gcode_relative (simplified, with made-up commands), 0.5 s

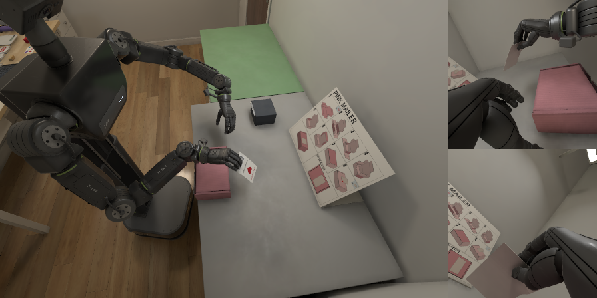R 572 -66 188, 81 -11 -58, 58 -7 82, 0, tips 13 36 103, 18 44 104, 3 43 104, -10 41 101, -23 42 92. L 477 150 126, -21 -42 -88, -64 74 -20, 68, tips 13 1 104, 17 -80 105, 3 -81 105, -10 -79 102, -23 -79 90. Base. Camera 582 -462 867, -9 55 -83, 99 13 -3

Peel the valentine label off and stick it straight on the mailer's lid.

T1 G91 G1 X-82.9 Y15.6 Z-13.5 A-1.7 B-2.3 C14.6 S0.0
T1 M100 (index) 0.0 -2.1 -1.8
T1 M100 (middle) 0.0 -1.7 -1.4
T2 G91 G1 X-30.5 Y-52.9 Z7.7 A9.5 B-16.1 C6.0 S40.3
T2 M100 (thumb) 0.1 -9.1 -0.7
T2 M100 (index) 0.0 9.5 -0.7
T2 M100 (middle) 0.0 16.1 0.1
T2 M100 (ring) -0.3 12.3 0.0
T2 M100 (little) 0.2 8.1 0.2
